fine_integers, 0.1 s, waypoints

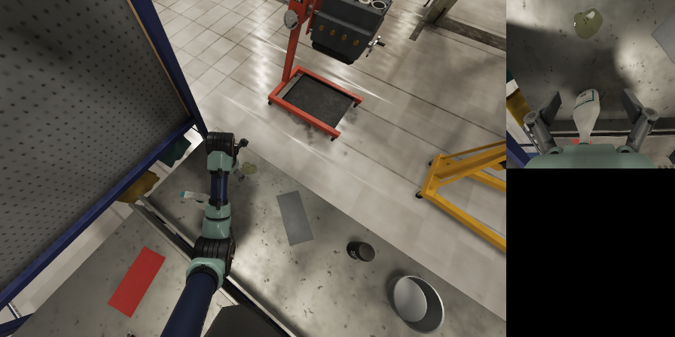R 383 251 1087, 0 0 -100, 0 -100 0, 96. Base. Head 37 69. Camera 245 34 1752, 29 22 -93, 60 -80 0
38337,25081,108716,-31405,0,-27,9600,0,0,0,6435,12000

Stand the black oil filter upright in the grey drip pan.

38337,25081,108716,-31405,0,-27,9600,0,0,0,6435,12000
